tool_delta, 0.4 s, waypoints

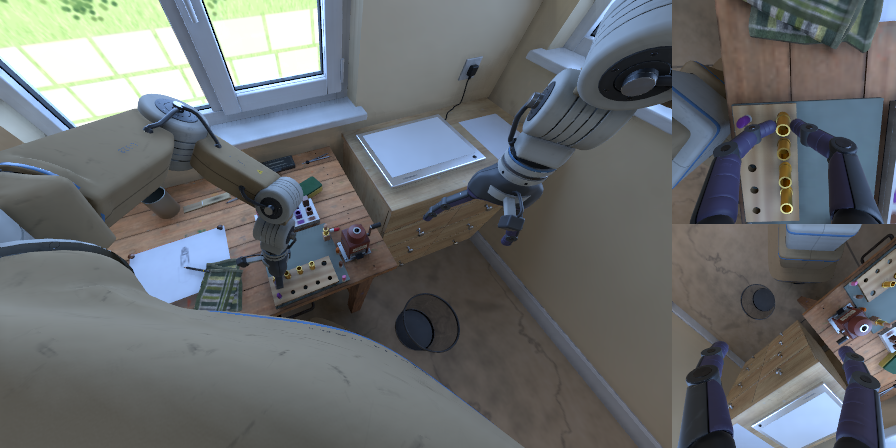R 255 372 229, 0 100 0, -93 0 37, 126, tips 0 -74 146, 0 74 147. L -173 622 218, -20 98 -8, -37 0 93, 15, tips 0 15 146, 0 -17 146. Base. Camera 669, 0 84 54, 100 0 0

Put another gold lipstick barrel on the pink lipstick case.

R500500500500500500500 L499500500500500500506t500503500i500499500 B500500500
